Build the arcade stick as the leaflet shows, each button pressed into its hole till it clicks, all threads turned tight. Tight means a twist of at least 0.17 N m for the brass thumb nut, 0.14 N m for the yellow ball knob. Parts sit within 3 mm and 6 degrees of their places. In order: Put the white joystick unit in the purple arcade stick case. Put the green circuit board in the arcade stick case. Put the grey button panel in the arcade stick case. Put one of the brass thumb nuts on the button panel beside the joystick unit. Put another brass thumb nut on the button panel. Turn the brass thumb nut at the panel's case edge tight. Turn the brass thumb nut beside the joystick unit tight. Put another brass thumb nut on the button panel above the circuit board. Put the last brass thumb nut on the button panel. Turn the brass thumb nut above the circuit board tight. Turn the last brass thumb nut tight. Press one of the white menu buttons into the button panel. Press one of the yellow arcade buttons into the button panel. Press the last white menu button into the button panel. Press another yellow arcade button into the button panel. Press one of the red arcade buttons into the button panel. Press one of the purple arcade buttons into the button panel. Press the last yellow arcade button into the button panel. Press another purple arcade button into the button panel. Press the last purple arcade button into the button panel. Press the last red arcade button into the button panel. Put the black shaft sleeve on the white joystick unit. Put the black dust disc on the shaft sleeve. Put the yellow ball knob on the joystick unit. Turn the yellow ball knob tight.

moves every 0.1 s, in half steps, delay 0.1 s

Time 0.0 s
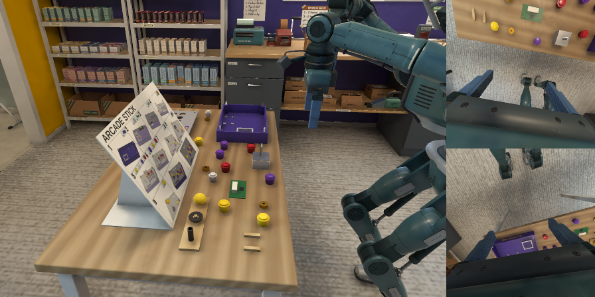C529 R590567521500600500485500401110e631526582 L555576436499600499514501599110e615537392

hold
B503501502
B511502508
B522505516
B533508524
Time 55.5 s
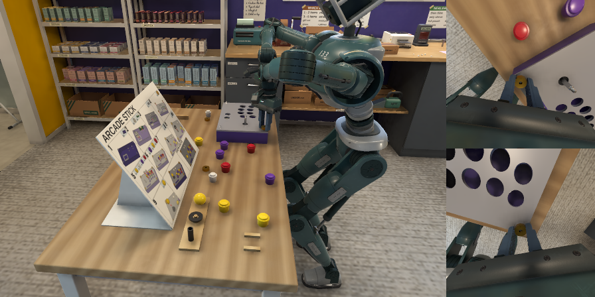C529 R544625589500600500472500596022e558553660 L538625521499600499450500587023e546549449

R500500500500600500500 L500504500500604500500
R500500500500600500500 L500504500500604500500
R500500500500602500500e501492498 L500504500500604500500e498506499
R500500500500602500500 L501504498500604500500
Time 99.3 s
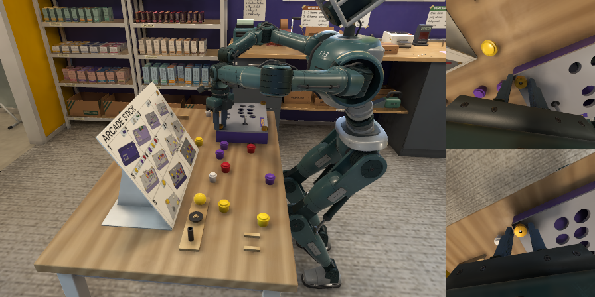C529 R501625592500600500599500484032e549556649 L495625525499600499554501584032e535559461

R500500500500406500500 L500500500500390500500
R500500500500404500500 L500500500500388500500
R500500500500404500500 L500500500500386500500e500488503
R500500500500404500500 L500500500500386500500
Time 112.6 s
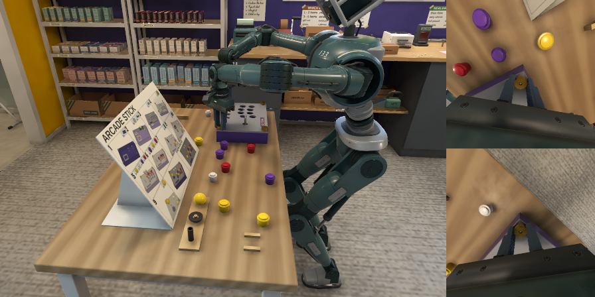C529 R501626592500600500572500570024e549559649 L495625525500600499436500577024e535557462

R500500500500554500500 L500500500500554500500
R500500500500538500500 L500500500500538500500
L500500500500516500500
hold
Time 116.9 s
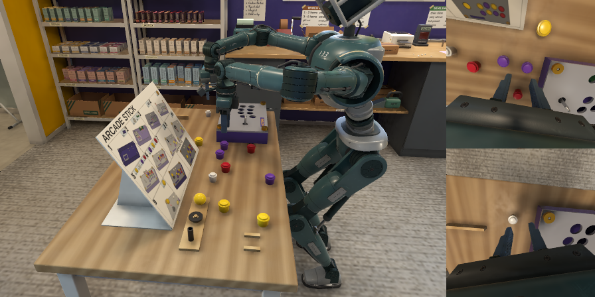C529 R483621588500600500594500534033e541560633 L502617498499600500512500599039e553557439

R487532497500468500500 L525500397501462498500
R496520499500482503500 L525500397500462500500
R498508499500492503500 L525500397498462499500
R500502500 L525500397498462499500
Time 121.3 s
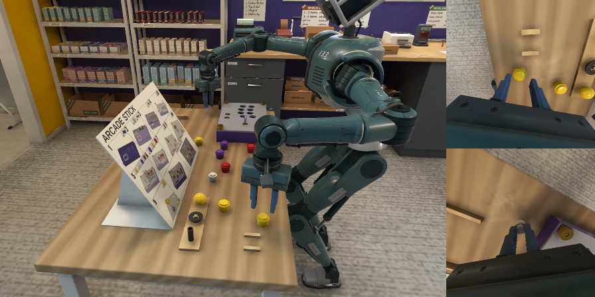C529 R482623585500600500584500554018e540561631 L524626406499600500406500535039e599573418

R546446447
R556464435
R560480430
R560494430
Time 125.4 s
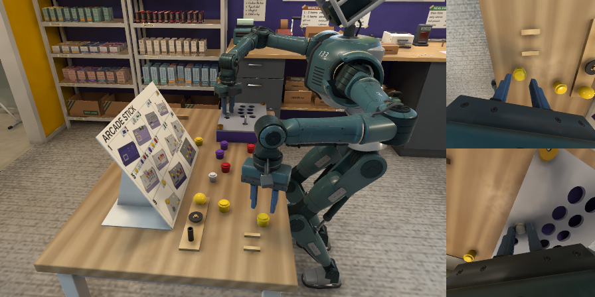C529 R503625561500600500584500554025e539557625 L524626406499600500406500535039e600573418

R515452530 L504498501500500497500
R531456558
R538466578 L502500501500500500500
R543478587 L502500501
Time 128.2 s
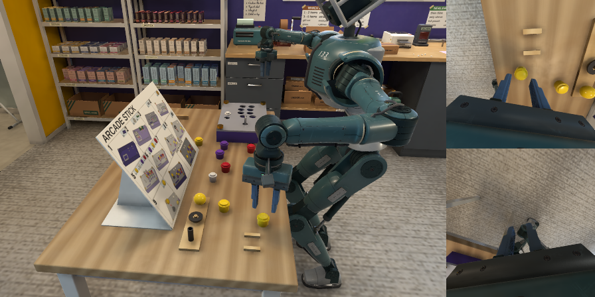C529 R554613660500600499584500554025e623572687 L525626406500600500406500535039e600573418

L500536500
L500532500
L500518500
L500506500
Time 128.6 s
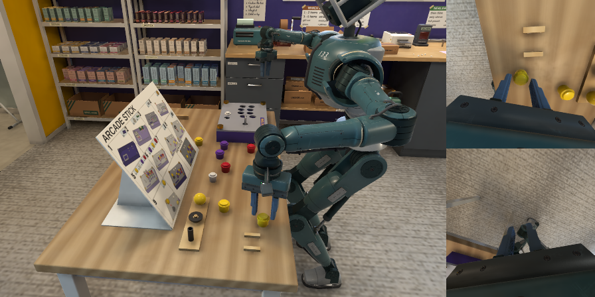C529 R554613660500600500584500554025e623572687 L525633406500600500406500535039e599573418

hold
L500500500500500500462
hold
hold
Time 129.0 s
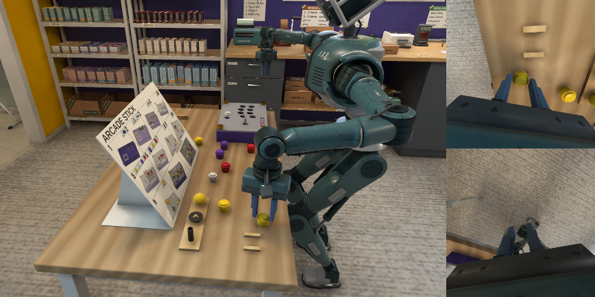C529 R554613660500600500584500554025e623572687 L525633406500600500406500535026e599573418

hold
hold
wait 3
L500480500
L500456503
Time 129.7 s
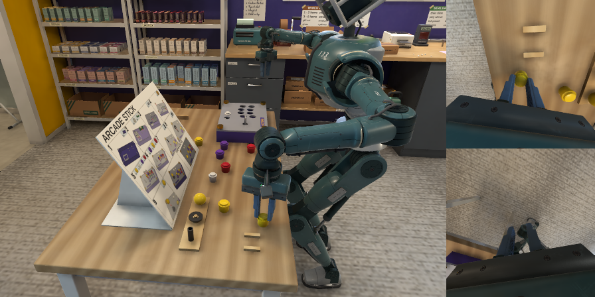C529 R554613660500600500584500554025e623572687 L525633406500600500406500535024e600573418

R500500500 L500432510
L498416522
L498412542
L496418563500500500500
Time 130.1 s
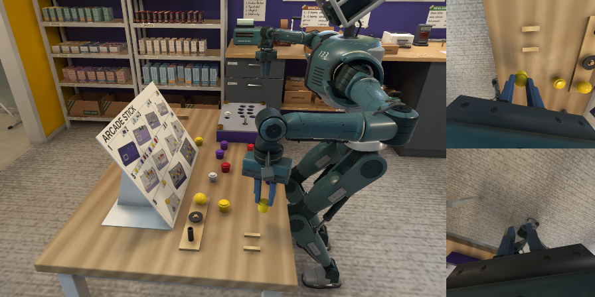C529 R554613660500600500584500554025e623572687 L525617409500600500406500535024e599572418

L497436582
L496454596
L497472604
L496484609
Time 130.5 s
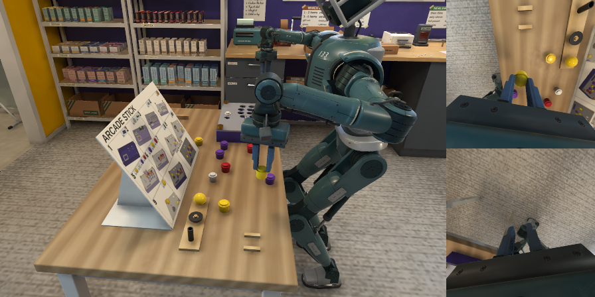C529 R554613660500600500584500554025e622572687 L524605428499600499406500535024e596570418

L496492609
L496498609
L496500612e460478509
L496502612e450472514
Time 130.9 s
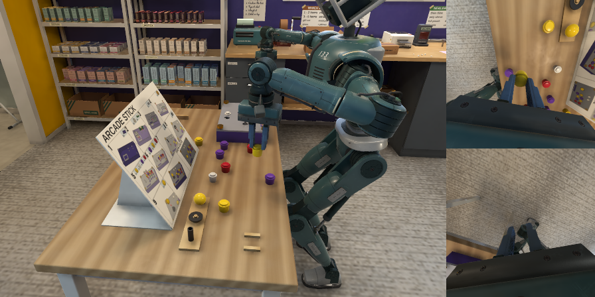C529 R554613660500600500584500554025e623572687 L523603451500600499406500535024e588567419

L496500609e446468516
L496500609e439466523
L497500610e434464529
L497502610
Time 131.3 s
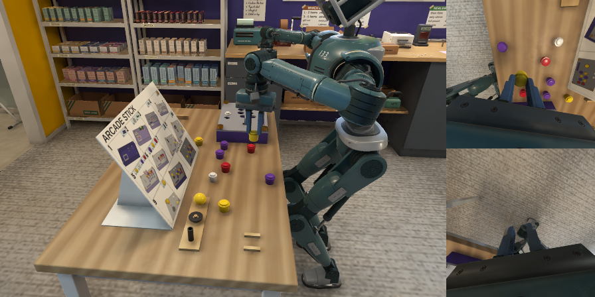C529 R554613660500600500584500554025e623572687 L522603475500600499406500535024e575559424

L496500609
L495500610
L495500610
L496500609e428466568
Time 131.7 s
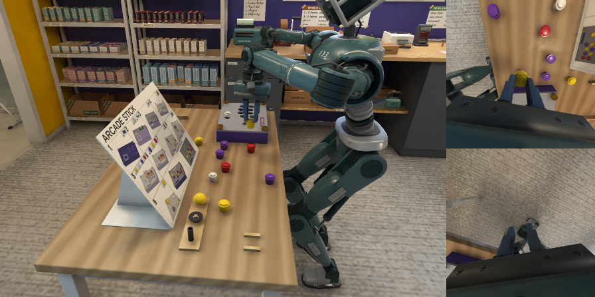C529 R554613660500600500584500554025e623572687 L522603498500600498406500535024e558553436

L496500609e432464576
L496500609
L496502609
L494506607
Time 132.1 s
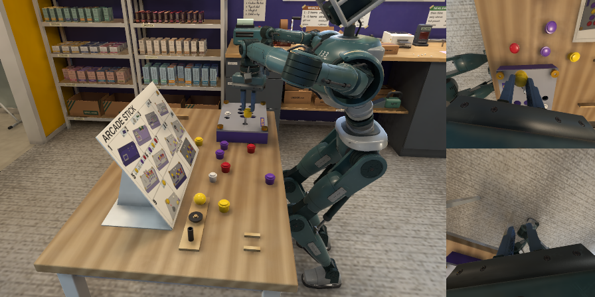C529 R554613660500600500584500554025e623572687 L521603519500600499406500535024e547547448

L494512607
L496518606e459494595
L496532596e465502590
L497544579e472514577
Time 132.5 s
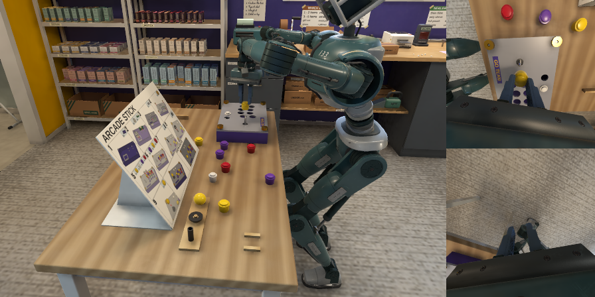C529 R554613660500600500584500554025e623572687 L520607545500600499406500535024e534546474

L496548550
L497542523
L499526507
L500512503
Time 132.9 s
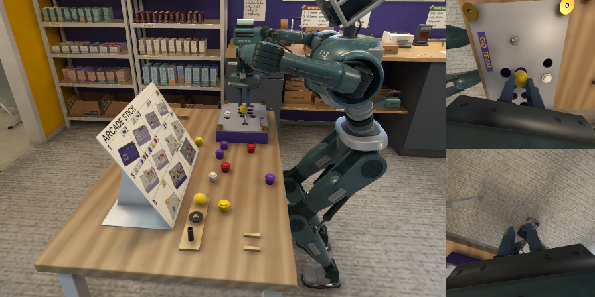C529 R554613660500600500584500554025e623572687 L520616555499600499406500535024e531550481

L500504500
hold
hold
hold
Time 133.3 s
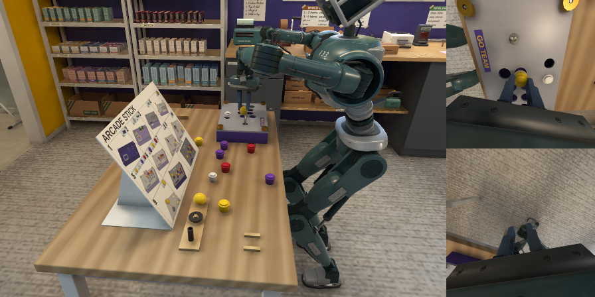C529 R554613660500600500584500554025e623572687 L520617555499600499406500535024e531550481

hold
L500502500
L500506500
L500510500
L500512500
L500512500
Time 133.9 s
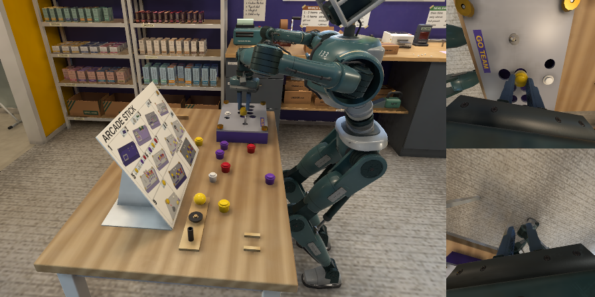C529 R554613660500600500584500554025e623572687 L520618555499600499406500535024e530551481

L500510500
L500510500
L500510500
L500512500
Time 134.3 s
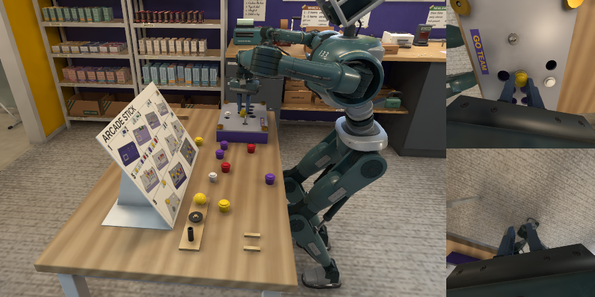C529 R554613660500600500584500554025e623572687 L520621555499600499406500535024e530552481

L500512500
L500510500
L500510500
L500510500
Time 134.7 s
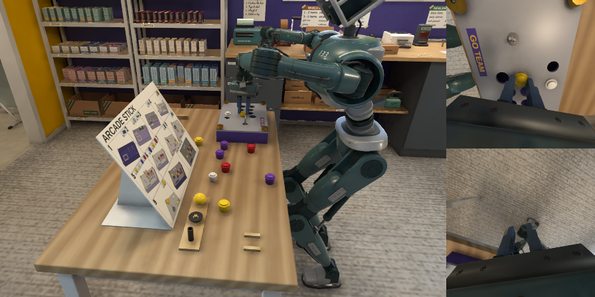C529 R554613660500600500584500554025e623572687 L520623555499600499406499535024e530553481

L500510500
L500510500
L500512500
L500514500
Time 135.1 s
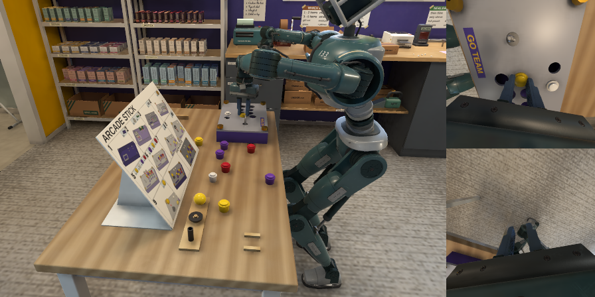C529 R554613660500600500584500554025e623572687 L520624555499600499406499535024e530554482

hold
hold
L500506500500500500510
L500502500500500500505
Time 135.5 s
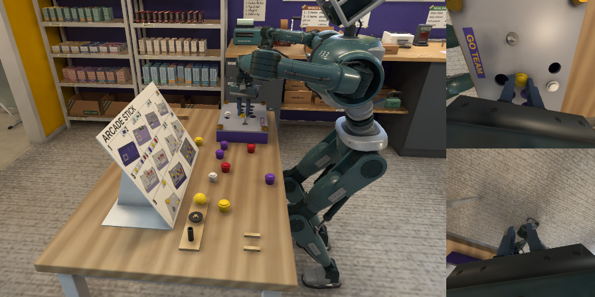C529 R554613660500600500584500554025e623572687 L519625555499600499406499535029e530554482

L501500498
hold
L500500500
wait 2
L500480500
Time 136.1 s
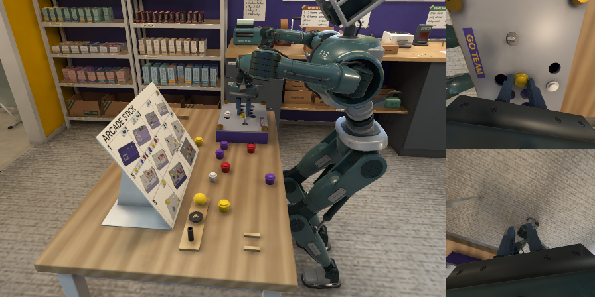C529 R554613660500600500584500554025e623572687 L520625555499600499406499535029e530554481

L498460493
L491448470
L483448444500500500505
L477456423e526480431
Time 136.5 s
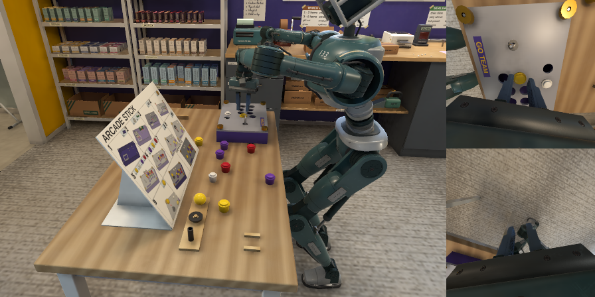C529 R554613660500600499584500554025e623572687 L518615548499600500406499535032e532550475

L472472409e531490422
L471486404e533504419
L471492401e536510422
L471496401e538510428
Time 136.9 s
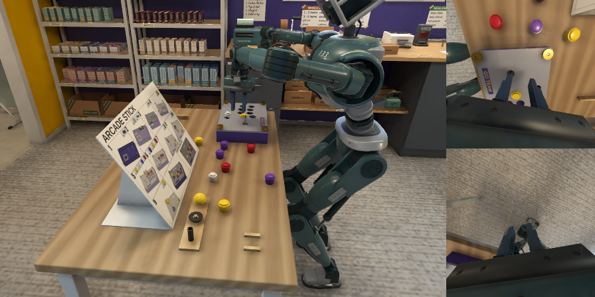C529 R554613660500600499584500554025e623572687 L512610528499600500406499535034e539550458

L470498402e540512433
L471500401e541516438
L471502401e541514445
L471502401e540512453
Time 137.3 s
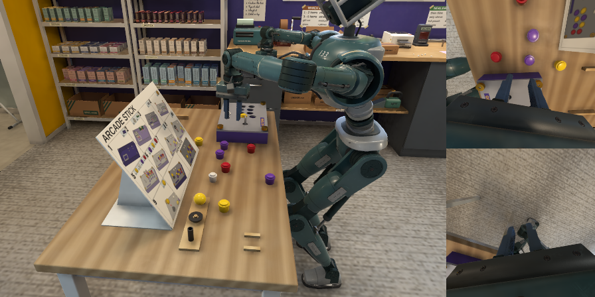C529 R554613660500600499584500554025e623572687 L505610507499600500406499535034e548553444

L470500402
L471502401
L470502400
L471506401
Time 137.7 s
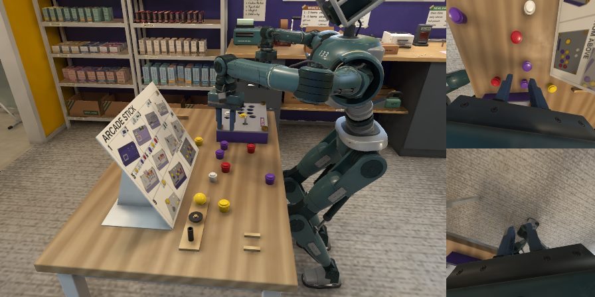C529 R554613660500600499584500554025e623572687 L499610485499600500406499535034e557556436

L470510402
L471520404
L473528408e516512487
L478542421e509510492
